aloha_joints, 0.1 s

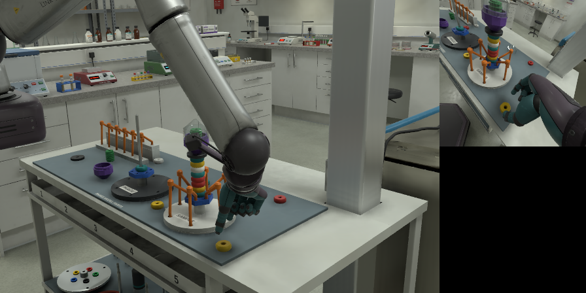R joints 59 70 -3 78 50 61 -114, 381 -327 72, -15 32 -94, 91 41 0, 27, tips 15 17 125, 15 76 125, 7 43 75, -10 40 66, -21 39 60. Torso joints 900. Base. Camera -201 -950 486, 65 70 -29, 73 -68 -3
[1.023, 1.218, -0.057, 1.357, 0.867, 1.061, -1.987, 0.29, 0.015, 0.017, 0.125, 0.015, 0.076, 0.125, 0.007, 0.043, 0.075, -0.010, 0.040, 0.066, -0.021, 0.039, 0.060, 0.900, 0.000, 0.000, 0.000]

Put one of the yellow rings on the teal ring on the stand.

[1.031, 1.280, -0.047, 1.319, 0.871, 1.035, -2.007, 0.28, 0.015, 0.017, 0.125, 0.016, 0.076, 0.126, 0.007, 0.043, 0.075, -0.010, 0.040, 0.066, -0.021, 0.039, 0.060, 0.900, 0.000, 0.000, 0.000]
